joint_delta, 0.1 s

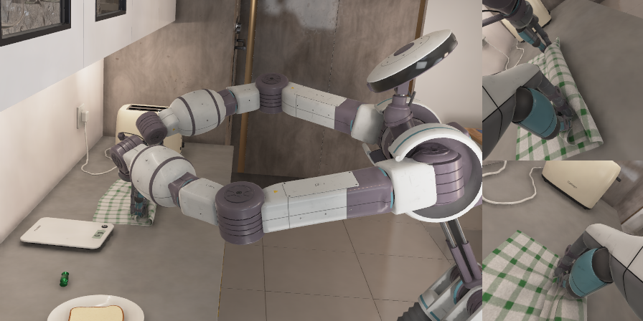R joints 128 38 -115 73 -108 95 -55, 873 -402 27, 0 0 -100, -2 -100 0, 0, tips 21 58 149, 32 68 154, 6 67 153. L joints 105 15 -73 64 97 -65 -41, 856 -120 25, 1 -3 -100, -11 99 -3, 0, tips 23 -50 152, 32 -66 155, 6 -61 152. Torso joints 421. Camera 523 1632 726, 2 -96 -28, -100 -4 7

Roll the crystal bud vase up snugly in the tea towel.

R502507500513500503505500t503515494i498484493m500495497 L500506497513499503508500t502477491i497518492m501504498
